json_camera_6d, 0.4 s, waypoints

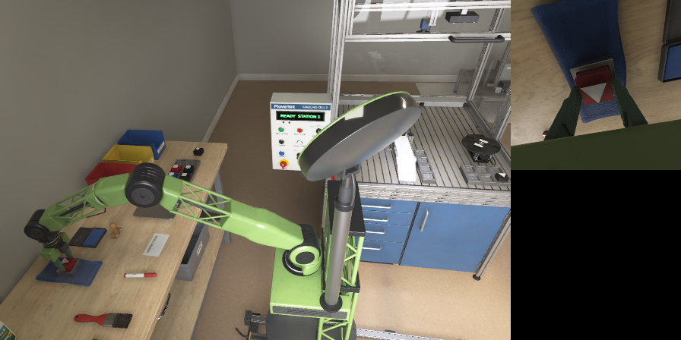R -798 398 1433, 6 79 61, 14 -62 77, 49. Base. Camera 1296, -6 -79 -62
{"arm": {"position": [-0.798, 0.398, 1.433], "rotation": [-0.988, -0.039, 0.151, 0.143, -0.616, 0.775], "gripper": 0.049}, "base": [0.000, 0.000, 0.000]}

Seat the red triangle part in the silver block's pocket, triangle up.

{"arm": {"position": [-0.797, 0.404, 1.438], "rotation": [-0.988, -0.040, 0.150, 0.143, -0.616, 0.775], "gripper": 0.038}, "base": [0.000, 0.000, 0.000]}
